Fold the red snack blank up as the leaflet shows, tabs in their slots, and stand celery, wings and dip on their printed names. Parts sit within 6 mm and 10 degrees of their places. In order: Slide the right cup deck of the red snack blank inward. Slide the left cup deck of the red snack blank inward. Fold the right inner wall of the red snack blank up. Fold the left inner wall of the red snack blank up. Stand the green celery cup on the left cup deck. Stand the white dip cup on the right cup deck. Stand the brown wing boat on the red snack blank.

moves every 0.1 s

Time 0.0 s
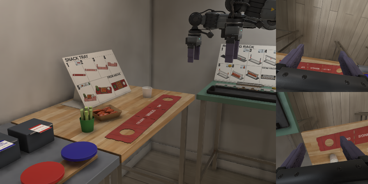C515 R584553591503600505448506415094e669498576 L595539502504600499449501414094e662495440

hold
B500504500
B500515500
B500529500
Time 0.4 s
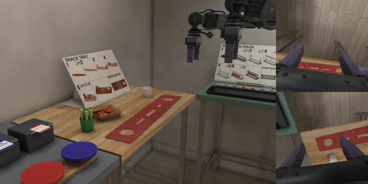C515 R582553588503600505448506415094e667498573 L593540499504600499449501414094e661495438

B500542500
B500552501
B500558501
B500560500
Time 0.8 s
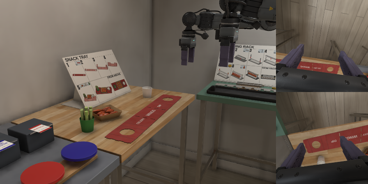C515 R569553567503600505449506414094e656498555 L580539479504600499449501414094e650495420

B500557500
B500550500
B500540500
B500528500
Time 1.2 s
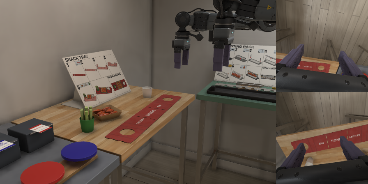C515 R558553549503600505449506414094e645498536 L569539461504600499449501414094e638495401

B500513500
hold
hold
hold
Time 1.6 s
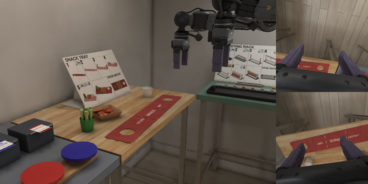C515 R558553548503600505449506414094e643498533 L569540460504600499449501414094e637495398

hold
hold
R499498504502504503460 L494499503501496503460
R498496509505508507460 L487499505502491506460
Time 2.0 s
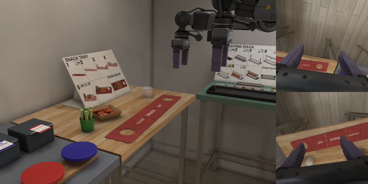C515 R557553549500600507445506417094e644498534 L567539461501600500453500412094e636495397

R498494514508513511460 L479498508504486509460
R496493518510517514500 L474496510506482512500
R496492519510518516500 L470495511508480514500
R496491519509518517500 L469496511510480514460
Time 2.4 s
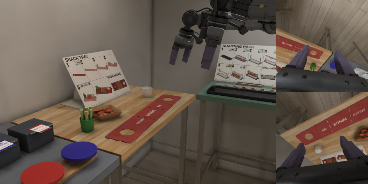C515 R555550556484596524425504434094e652500541 L554537465482598507478503402061e625495389

R496490519508518519500 L470496513511481513460
R496489520507517520500 L471495514511481513464
R496489520505516520460 L470494513512481512500
R496489520504516521460 L468494512514482511500
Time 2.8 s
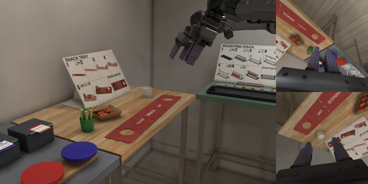C515 R552546565465585540412484455054e660499550 L540534471461591516505519402018e599489377

R497489521503516521464 L468495514516482510500
R497489522502515521500 L465494513517482509500
R496487523499514522500 L463493513518483508500
R498486525496514523500e516503493 L465493515518484507500e483499509
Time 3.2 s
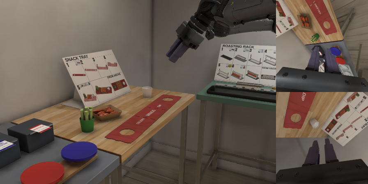C515 R549541575450570551414456476018e666500550 L524531477445579526526546415018e579482375

R498485527494514522500 L462492517519485506500e497508513
R496484528491512521500 L457491520521486504500e510516517
R497484529486511519500 L456493520522487502500e516519520
R499483531483510517500 L455493519522489500500e514519524
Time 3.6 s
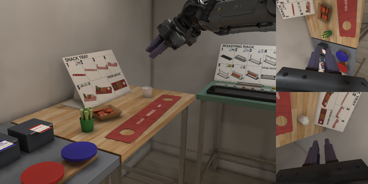C515 R547534587439561550429429501018e672501547 L506527485435567536539570440018e581488383

R499483533481510515500 L455492519522490499500e510518528
R498485530480509513500 L457492519521490498500e505515530
R498488524483507510500 L465494515517493498500e501510526
R499492517488505507500 L476496510512496498500e499506517
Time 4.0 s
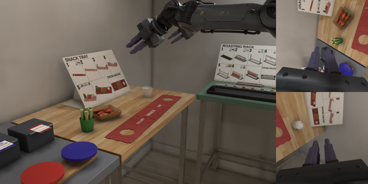C515 R546526598434562542445422529018e670501543 L489524493432558545548582468018e583494395

R500496508493502503500 L488498504506498499500
L497499501502499500500
R500500501
hold
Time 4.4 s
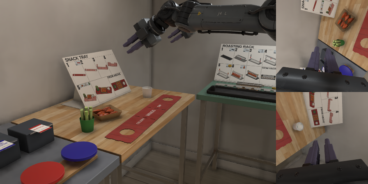C515 R546526600433562540446422532018e669502542 L487524493432557546549582471018e583495397

hold
hold
R500501500 L500501500
R500504500e500504500 L500504500e500504500
R500508500e500509500 L500508500e500509500
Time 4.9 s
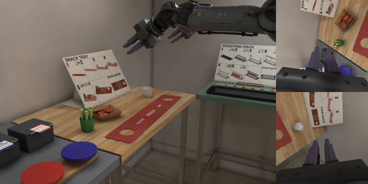C515 R546527600433562540446422532018e669502542 L487525493432557546549582471018e583496397

R500512499e500513500 L500513500e500513500
R500515500e500517500 L500516500e500517500
R500520500e500520500 L500520500e500520500
R500524500e500521499 L500523500e501521500
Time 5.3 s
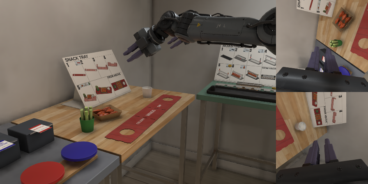C515 R546535600433562540446422532018e669509542 L487533493432557546549582471018e583503397

R500527500e500521499 L500526500e501521501
R500524500e501521499 L500524500e501521500
R500521500e501521500 L500521500e500521500
R500520500e500521500 L500520500e500521500
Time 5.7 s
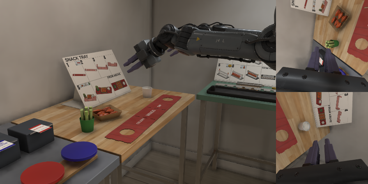C515 R546545600433562540446422532018e669519542 L487544493432557546549582471018e584512397

R500520500e500521500 L500521500e500521500
R500521500e500521500 L500521500e500521500
R500521500e500521500 L500521500e500521500
R500520500e500521500 L500520500e500521500
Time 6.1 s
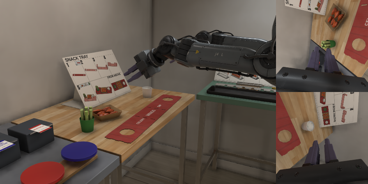C515 R546555600433562540446422532018e669528542 L487553493432557546549582471018e584521397

R500520500e500521500 L500520500e500521500
R500520500e500521500 L500520500e500521500
R500521500e500521500 L500521500e500521500
R500520500e500521500 L500520500e500520500
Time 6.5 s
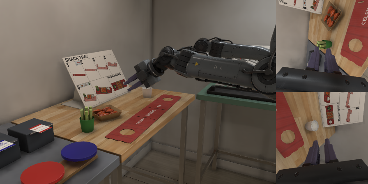C515 R546564600433562540446422532018e669537542 L487562493432557546549582471018e584531397

R500521500e500520500 L500521500e500520500
R500520500e500520500 L500520500e500520500
R500521500e500520500 L500521500e500520500
R500520500e500520500 L500519500e500520500
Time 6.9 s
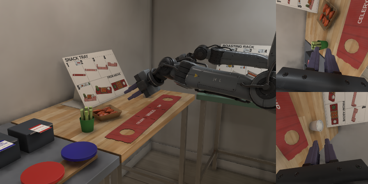C515 R546573600433562540446422532018e669546542 L487571493432557546549582471018e584539397

R500520500e500520500 L500520500e500520500
R500520500e500520500 L500520500e500520500
R500520500e500520500 L500520500e500520500
R500519500e500520500 L500519500e500520500
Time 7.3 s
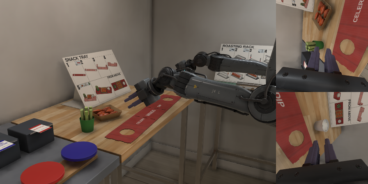C515 R546582600433562540446422532018e669555542 L487580493432557546549582471018e584548397

R500519500e500520500 L500519500e500520500
R500519500e500520500 L500519500e500520500
R500520500e500520500 L500520500e500520500
R500520500e500520500 L500520500e500520500
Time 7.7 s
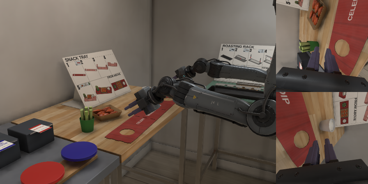C515 R546590600433562540446422532018e669564542 L487589493432557546549582471018e584557397

R500519500e500520500 L500519500e500520500
R500517500e500520500 L500517500e499520499
R500513500e500519501 L500513500e499519499
R500509500e500513501 L500509500e499513500
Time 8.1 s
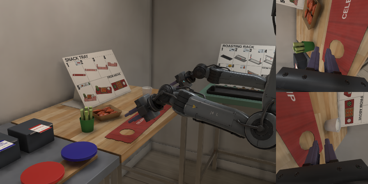C515 R546597600433562540446422532018e669572542 L487595493432556546549583471018e583566397

Re500505500 Le500505500
hold
hold
L500502500
hold
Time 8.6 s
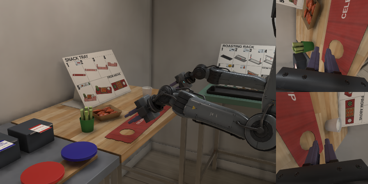C515 R546597600433562540446422532018e669574542 L487596493432557546549582471018e583567397

hold
R500506499 L500506499
R501515498 L499514499
R502520498 L500520499
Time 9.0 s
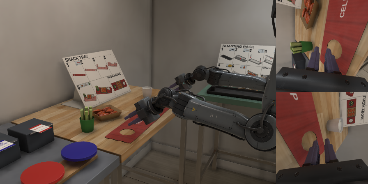C515 R546601599433563540446422532018e669574541 L487599493432557546549582471018e584567397

R501520499 L500522499
R501518499 L501519500
R502514499 L502514499
R506508497 L505508497
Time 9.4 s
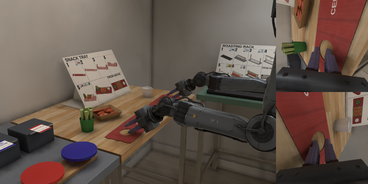C515 R546608599433562540446422532018e670574540 L487607493432557546549582471018e585568398

R510503494 L508503496
R517503490e517501495 L512503493e504498489
R522504487e521501494 L515503491
R523504487e523500492 L515503490
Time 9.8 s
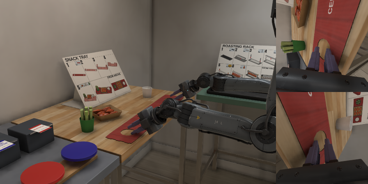C515 R552608596432562541447421532017e676574538 L491607491431556546548583472017e587567395

R524503486500500499500e523500491 L515503491
R524503486e523499490 L515504490
R524503486e522498491 L516504490
R519504489 L513504491
